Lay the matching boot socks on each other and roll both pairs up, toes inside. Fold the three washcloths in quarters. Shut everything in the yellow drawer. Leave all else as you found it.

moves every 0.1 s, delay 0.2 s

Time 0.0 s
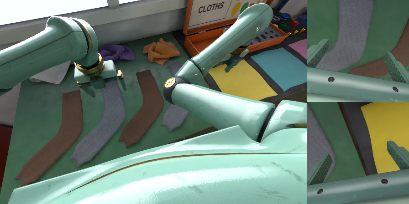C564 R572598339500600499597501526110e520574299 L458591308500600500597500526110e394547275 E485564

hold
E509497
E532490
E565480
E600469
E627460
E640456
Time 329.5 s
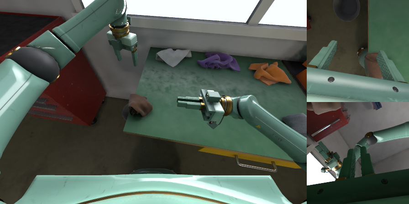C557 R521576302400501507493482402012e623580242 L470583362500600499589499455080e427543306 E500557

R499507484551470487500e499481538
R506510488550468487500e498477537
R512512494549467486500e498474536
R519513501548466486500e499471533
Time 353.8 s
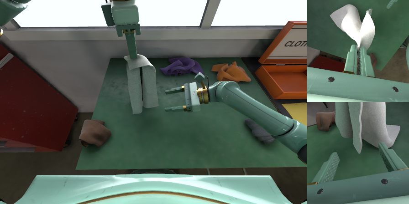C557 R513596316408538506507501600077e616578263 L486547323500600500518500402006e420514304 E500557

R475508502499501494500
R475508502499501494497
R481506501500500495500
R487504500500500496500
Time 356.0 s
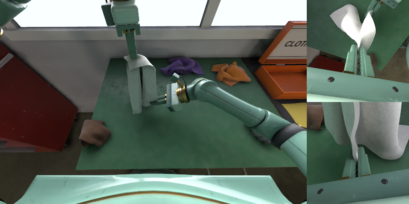C557 R498602318414550505507501600003e605581273 L486547323500600500518500402006e420514304 E500557

R506494499501501496500 L499498497501501500500
R512488497501501492500 L498497495502501500500
R518481495502500488500 L496496493504502500500e493492496
R522478495502500485500 L495496491505502500500e489490494
R524477495502500483500 L494496490505503500500
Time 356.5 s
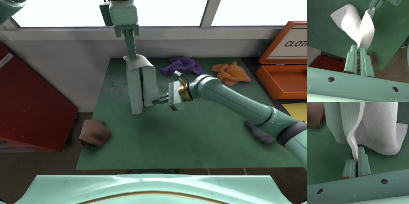C557 R501598317418556507508499600003e607578274 L486546322500600502517502401006e420514303 E500557

R525476494501501483500 L495496490505503501500
R525476493501501483500 L495497491505502501500
R526475494502500483500 L495497490505502500500
R525475493502500483500 L494496490505503500500
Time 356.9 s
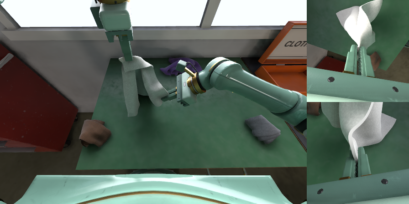C557 R512589315433574510509495599003e613566280 L483545318499600510513510401006e416511301 E500557

R522474492502500484500 L494495491505503501500
R518471493503501484500 L494495491505502501500
R514469493505501485500 L494496491505502501500
R510467493506501486500 L494496491505503500500
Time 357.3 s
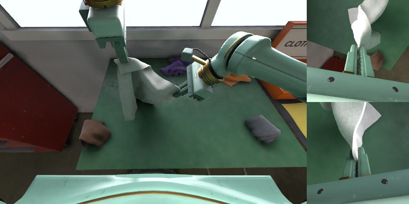C557 R522578312452587513508489599003e616551284 L481544315499598517509517402006e413509300 E500557

R509467493506501487500 L495496491505503500500
R509465493506501487500 L495496491505502501500
R508464493506501486500 L495496491505502501500
R508463493506501486500 L495496491505503501500
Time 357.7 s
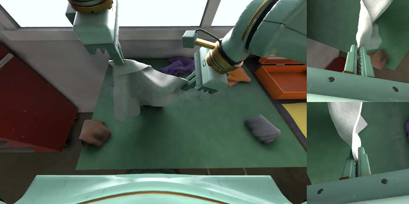C557 R526565310469593522507479598003e614535290 L479542311499597525506525403006e410507298 E500557

R507465493506501486500 L495496491505503500500
R507465493506501487500 L495496491505502500500
R508466493506501487500 L496496491505502501500
R507472494505501489500 L496497493504502501500
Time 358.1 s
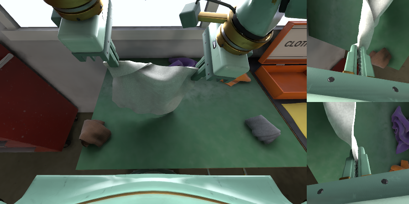C557 R530550307488594531503469595003e608515292 L477541308500595532502532405006e407505296 E500557

R505481496504501493500e491478495 L497497495
R502490498502501496500 L498498498501501500500
L500499499
R500499500
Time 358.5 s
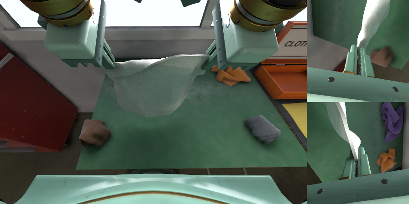C557 R532540305501593537501463593003e604500289 L475539305500593537500537407006e406503294 E500557

hold
hold
hold
hold
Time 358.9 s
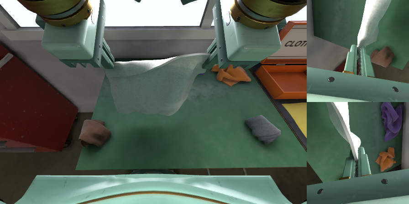C557 R532540305502593537501463593003e603499289 L475539305500593537499537407006e405503294 E500557

R500499499
hold
hold
hold
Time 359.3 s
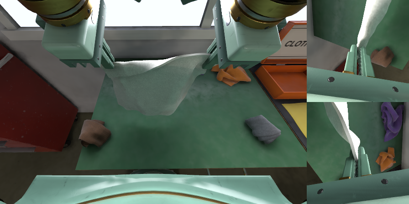C557 R532540305502593537501463593003e603499289 L475539305500593537499537407006e405503294 E500557

hold
hold
hold
hold
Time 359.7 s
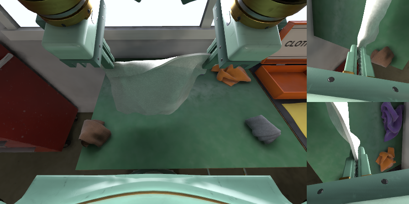C557 R532540305502593537501463593003e603499289 L475539305500593537499537407006e405503294 E500557

hold
hold
hold
hold
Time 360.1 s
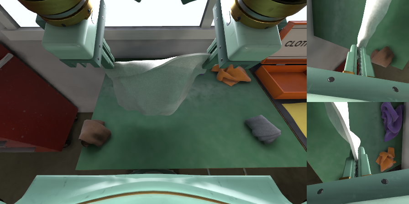C557 R532540305502593537501463593003e603499289 L475539305500593537499537407006e405503294 E500557

hold
hold
hold
hold
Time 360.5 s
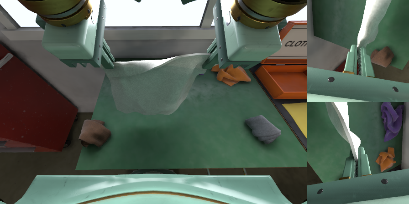C557 R532540305502593537501463593003e603499289 L475539305500593537499537407006e405503294 E500557

hold
hold
hold
hold
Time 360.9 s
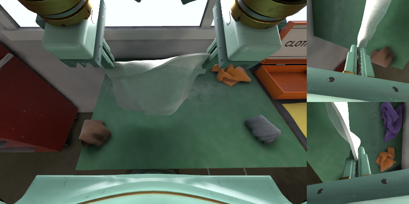C557 R532540305502593537501463593003e603499289 L475539305500593537499537407006e405503294 E500557

hold
hold
hold
hold
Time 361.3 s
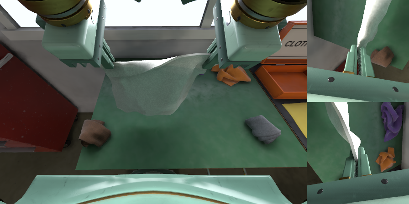C557 R532540305502593537501463593003e603499289 L475539305500593537499537407006e405503294 E500557

hold
hold
hold
hold
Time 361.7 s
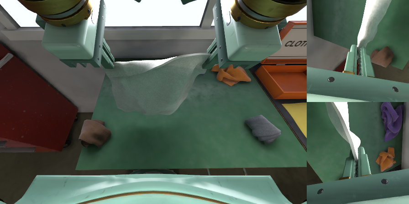C557 R532540305502593537501463593003e603499289 L475539305500593537499537407006e405503294 E500557

hold
hold
B497500500
B487500500
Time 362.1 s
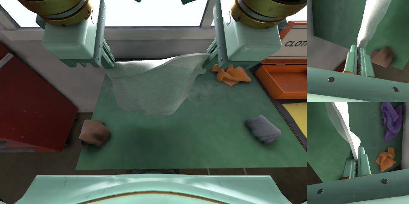C557 R532540305502593537501463593003e603499289 L475539305500593537499537407006e405503294 E500557

B472499500
B458498501
B449498501
B446498501
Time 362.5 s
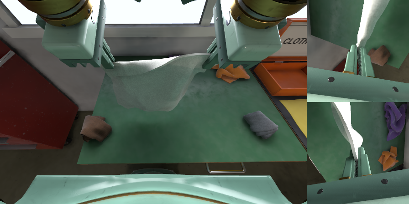C557 R532540305502593537501463593003e603499290 L475540305500593536499536407006e405503295 E500557

B451498500
B463498500
B477499500
hold
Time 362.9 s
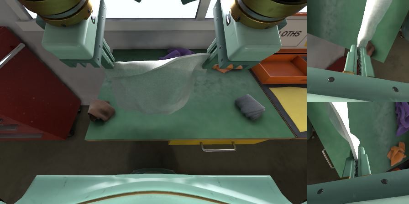C557 R532539305502593537501463593003e603499290 L475539305500593537499537407006e405503295 E500557

hold
hold
hold
hold
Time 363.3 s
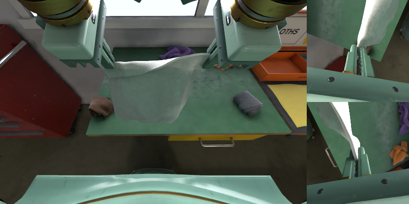C557 R532540305502593537501463593003e603499289 L475539305500593537499537407006e405503293 E500557

hold
hold
hold
hold
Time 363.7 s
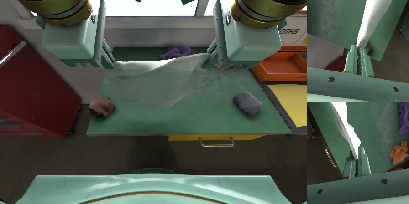C557 R532540305502593537501463593003e603499289 L475539305500593537499537407006e405503294 E500557

hold
hold
R501504499498500497500 L498506499498500500500
R502508498496500493500 L496513499495500500500
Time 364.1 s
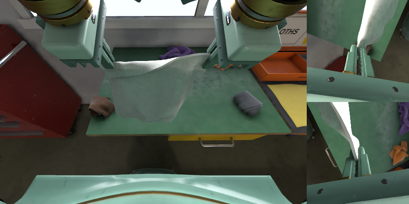C557 R532540305502593537501463593003e603499289 L475539305500593537499537407006e405503294 E500557

R502513498494500490500 L495520501492500500500
R502516498493501488500 L495522503490500500500
R503517500493501488500 L496522508490499500500
R503517504492501489500 L497520512492499500500
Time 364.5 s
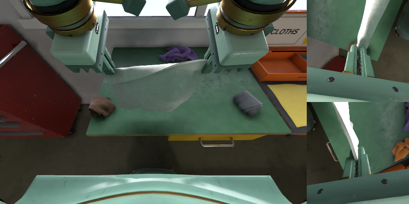C557 R533544305512594531497469595003e600498290 L474546305500596529499529404006e404507295 E500557

R502518510492500493500 L500519516493500500500
R501518515492501498500 L501517518493501500500e504523507
R501518518493501500500 L501516520495500500500
R500518520495501500500 L500515521497500500500
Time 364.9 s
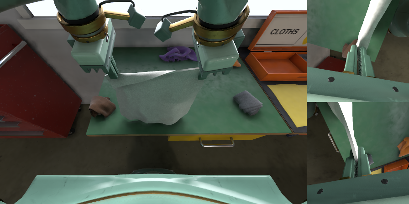C557 R534551308524595520495481598003e594498294 L473554311500599517500517401005e403516297 E500557

R500518522496501500500 L499515521498500500500
R500517523497501500500e497524510 L499515521498500500500
R500517524497501500500e497522509 L500516521498500500500
R500517524498501500500e495520508 L501516522498500500500
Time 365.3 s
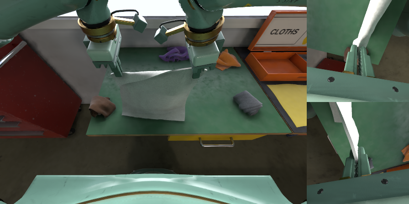C557 R534559317525596511497489599003e593506298 L473561320500599511500511401005e405524299 E500557

R500515524498501500500e495519507 L501515522498500500500
R500516523498500501500 L501515522498500500500
R500517524498500501500 L501515522498500500500
R500517524498501500500 L500515521
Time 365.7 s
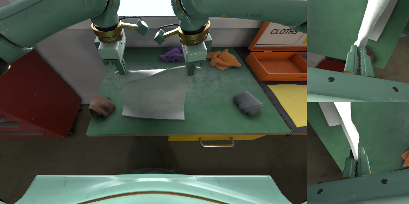C557 R534566327525597507499493600003e590515302 L473568329499600507499507400005e408531301 E500557

R500517523 L500516520499500500500
R500517522499500500500 L500517520499500500500
R500517521 L500517521499500500500e512519502
R500518521499500501500 L500518522
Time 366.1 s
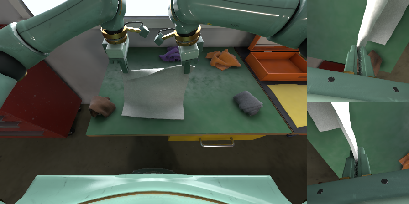C557 R534574337525597504499496600003e587522305 L473575338499600504499504400005e412537302 E500557

R499518521499500501500 L500518522499500499500
R499518521499500500500 L500518521
R499518521499500500500 L500517520500500500500
R499518521499501500500 L501516519500500500500
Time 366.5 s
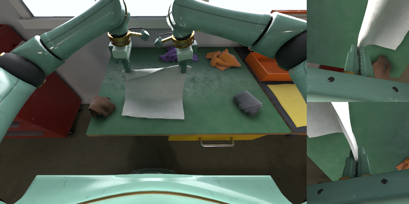C557 R534582346525597501499499600003e583530306 L473583348500600501499501400005e417545304 E500557

R500514517 L501513515499499500500
R500510512 L500509510
R500504506 L500504505
hold
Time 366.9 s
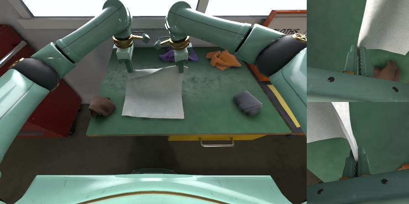C557 R534589354525597499500501600003e576536308 L473589355500600499500499400005e423549304 E500557

hold
R500500499499500500500
hold
hold
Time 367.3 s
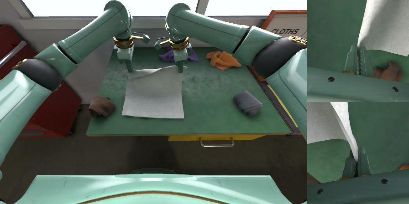C557 R534589355525597500500500600003e576537308 L473590356500600500500500400005e424550304 E500557

hold
R500498494501500500500 L499498495501501500500
R500498488503500500500 L497498490
R499496482504501500500 L496497484502502500500
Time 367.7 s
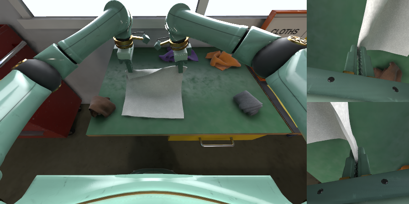C557 R534590355525597499500501600003e575537308 L473590356500600500500500400005e424550304 E500557

R498495478505501500500 L496497481502503500500
R498495476505501500500e517498496 L496498479502503500500
R498496475505501500500 L496499479502502500500
R498498475505501500500 L496501480502501500500
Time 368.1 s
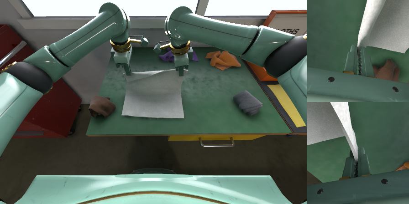C557 R533588347525597507501493600003e581536307 L471589349500600503497503400005e418550303 E500557

R499501475506500500500 L497503480502501500500
R499505476506499500500 L498506480502501500500e489509492
R499508477507499500500 L499509481503500500500
R498510478507498500500 L499510482503500500500
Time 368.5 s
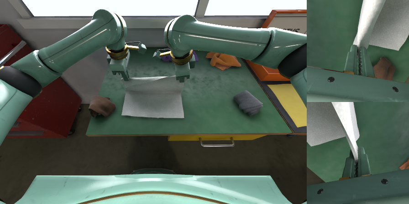C557 R533588337525596515501484599003e587535305 L470590341500600507495507400006e411551300 E500557

R499512479506498499500 L499510482503500500500
R499513480506499499500 L499511483502500500500
R499514481506499500500 L499513485502500500500
R499516483506498500500 L499515486502500500500
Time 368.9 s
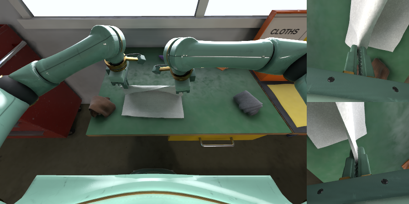C557 R532593328525594525499475597003e590536304 L470594333500599512495512401006e407556296 E500557

R500518484506498499500 L499516487502500500500
R499518484506499499500e498516499 L499517487502500500500
R499517485506499500500e498516498 L499516487502500500500
R499514488504499500500 L499512490
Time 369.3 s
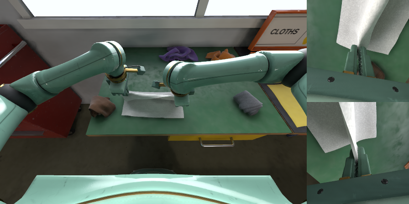C557 R532600321525591533496467594003e591540303 L469601328501599515495515401005e404560293 E500557

R500509492503499500500 L499508493501500500500
R500505495 L500504496
L500501498
hold
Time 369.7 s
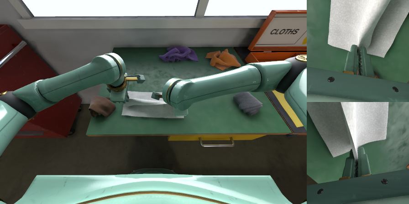C557 R532605317524589538495462592003e590545303 L469606324501599517495517402005e402565290 E500557

hold
R501502499499500501500 L500502498
R501505498497500502500 L500505497499500501500
R501508497495501504500 L499508495497500501500
R500509496494501505500 L499509494496499501500
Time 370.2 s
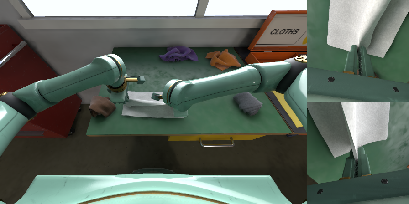C557 R532606317524589538495462592003e590546302 L469606324501599517495517402005e402565289 E500557

R500510496493501505500 L499510493496499500500e501508496
R500510496493501504500 L499510493497499500500
R501509496494500504500 L498508495498500500500
R501506497496500503500 L498506497498500501500
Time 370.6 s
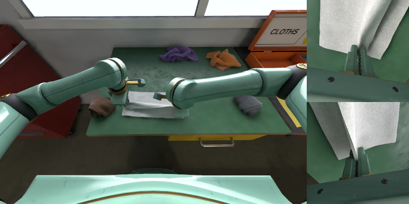C557 R532610315519594530499470595003e594550300 L469610321500599512496512401006e403567289 E500557

hold
hold
hold
R501499499498500501514 L500500499499500500506
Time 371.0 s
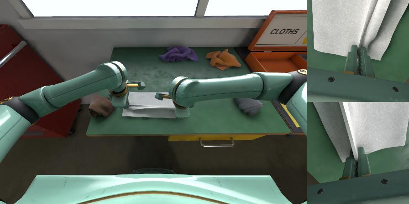C557 R532613314515596524500476597003e596553298 L469613320499600509496509400005e403569288 E500557

R501499498497501501522 L500500499499500500518
R500499498496501502500 L500499498498500500500
R499498497495501503514 L500499498498500500512
R500498497495500503500 L500499498498500500500
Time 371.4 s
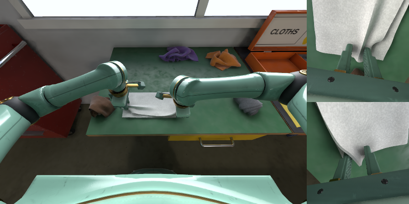C557 R532613314515597522501478598025e597552298 L469613320499600508496508400023e403568288 E500557

R500498497495500503514 L501499498498500500512
R500498497495501502500 L501499498497500500500
R500498497494501502514 L500499498497500500512
R500498498494501503500 L500499498498500500500
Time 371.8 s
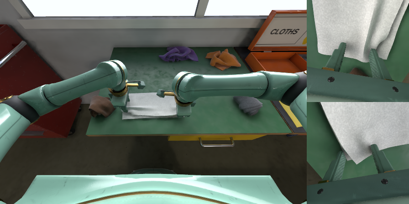C557 R532612313511598515502485599053e598552297 L469613319499600505496505400047e403568288 E500557

R500498498495501503507 L500499498498500500505
R500498498496500502500 L501499499498500500500
R500499498497500501500 L500499499
hold
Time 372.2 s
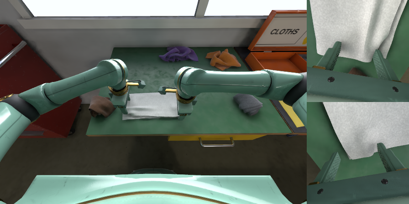C557 R532611312507600507504493600074e600552296 L469612319499600501496501400064e403567289 E500557

hold
R500499499
hold
L500499499500500500511
R501494500 L500498498
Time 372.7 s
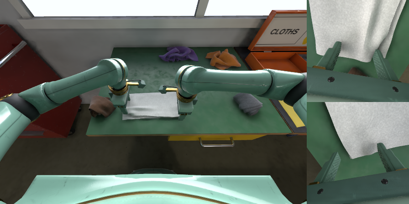C557 R532611312506600504504496600074e600552296 L469612318499600500496500400064e404567289 E500557

R501487500500501501503 L500497496500500500529
R500485503500507501500 L499495494
R500487505499513501492 L497493493500500500509
R499490508499517501500 L496490494
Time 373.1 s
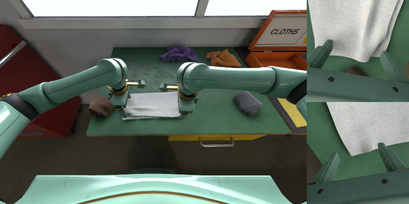C557 R532608312506600504506496600077e601550296 L469611317499600500496500400095e403566289 E500557

R499493509500519502496 L496487496
R499494510500520502500 L495484498
R499494509499520502497 L494483499
R498494509499519502500e499497501 L493481501
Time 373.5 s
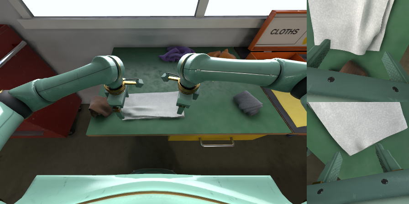C557 R532604316504600502531497595066e600546298 L467607315500600500496500400104e401563289 E500557

R499494509500519502497e500498501 L492480503499499500500
R500494509500519502500 L491481504499497500500
R500494508499519502497 L490483505500495500500
R500495507499520501500 L489483506500493500500
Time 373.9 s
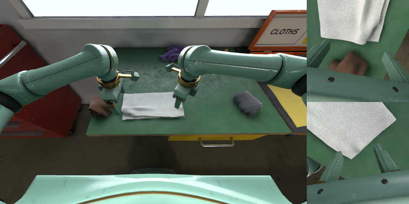C557 R531601320502600500557499582060e600544298 L464599316500600500497500400104e398557290 E500557

R500497505500520501497 L488483506500490500500
R500498503501519500500 L488483507500489500500
R500499502500519500496 L488484507500489500500
R499499502500520500500 L488484508500489500500
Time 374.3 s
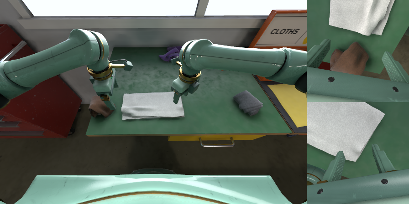C557 R531600322500600499578501563054e600541299 L459592319500600500509500400104e395551290 E500557

R500499502500520500497 L488484508500489500500
R500499502500519500500 L488485507499489500500e495490498
R500500501500519500496 L487485507500489500500
R500500501500520500500 L487485508500489500500
